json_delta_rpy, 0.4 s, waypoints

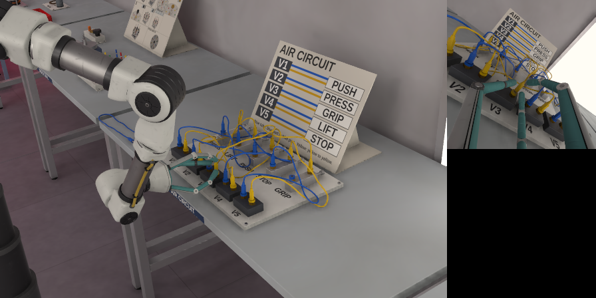R 355 -524 71, 84 -52 -14, -51 -85 10, 26, tips 0 -19 199, 17 10 199, -17 10 200. Base. Camera -893 -1239 902, 77 42 -48, 44 -90 -7

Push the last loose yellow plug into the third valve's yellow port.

{"arm": {"position": {"x": 5.5, "y": -4.8, "z": -0.6}, "rotation": {"roll": -0.1, "pitch": 0.1, "yaw": 0.0}, "grip": 0.10, "thumb": {"thumb_x": 0.0, "thumb_y": 1.7, "thumb_z": -0.4}, "index": {"index_x": -2.1, "index_y": -2.1, "index_z": -0.4}, "middle": {"middle_x": 2.1, "middle_y": -2.2, "middle_z": -0.9}}, "base": {"forward": 0.0, "left": 0.1, "turn_left": 0.0}}
